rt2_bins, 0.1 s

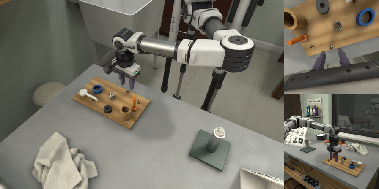R 597 -108 63, -1 0 -100, 1 -100 -1, 40. Base. Camera 1050 299 678, -54 -39 -75, -59 80 1

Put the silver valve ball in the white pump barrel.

0 128 128 125 128 128 128 162 128 128 128
